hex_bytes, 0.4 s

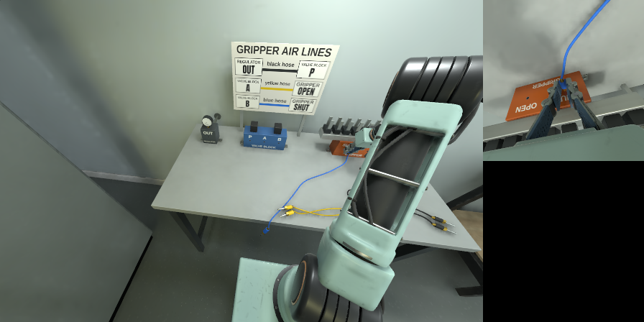R 522 542 562, 6 88 47, -99 -1 14, 14. Base. Camera 608, 0 74 67, 100 0 0

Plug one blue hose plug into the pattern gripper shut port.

800800800800800800FFF800800800
